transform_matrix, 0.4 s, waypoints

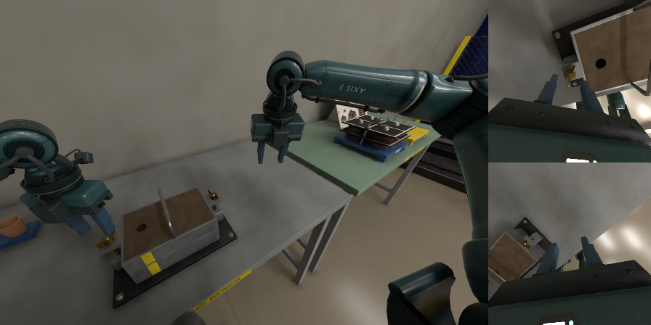R 453 -200 246, 20 -5 -98, -22 -98 0, 44. L 418 223 159, 0 0 -100, -27 -96 0, 44. Base. Camera 115 -26 477, 80 -24 -55, -28 -96 0
right matrix: 0.954 -0.222 0.199 0.453 -0.217 -0.975 -0.046 -0.200 0.205 0.000 -0.979 0.246; gripper: 0.044
left matrix: 0.963 -0.268 0.003 0.418 -0.268 -0.963 -0.004 0.223 0.004 0.003 -1.000 0.159; gripper: 0.044
base: 0.000 0.000 0.000

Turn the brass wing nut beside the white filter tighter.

right matrix: 0.886 -0.274 0.374 0.417 -0.253 -0.962 -0.105 -0.357 0.389 -0.002 -0.921 0.255
left matrix: 0.959 -0.285 -0.004 0.418 -0.285 -0.959 -0.012 0.219 -0.001 0.013 -1.000 0.153
